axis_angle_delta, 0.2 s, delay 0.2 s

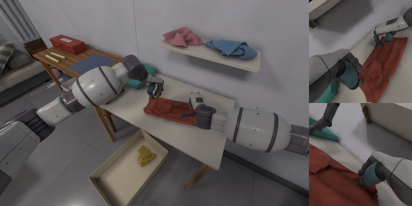R 779 -100 775, 42 1 -91, 91 4 42, 0, tips 21 49 154, 30 66 156, 6 62 154. L 748 127 842, -6 1 -100, -82 56 5, 12, tips 22 -42 152, 30 -75 154, 6 -75 154. Base. Head 12 48. Camera 216 17 1381, 66 14 -74, 21 -98 0

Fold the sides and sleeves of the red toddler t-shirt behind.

right position: 0.0 0.0 0.0; thumb: 0.5 3.9 -1.8; index: -0.1 -2.8 -1.3; middle: 0.1 -1.1 -0.5
left position: 2.3 -1.3 -0.8; rotation: 0.10 0.21 0.97 11.8; gripper: 1.8; thumb: 0.0 0.4 0.2; index: 0.0 -0.3 0.1; middle: 0.0 -0.2 0.0
base: 0.0 0.0 0.0
head: 0.0 0.1
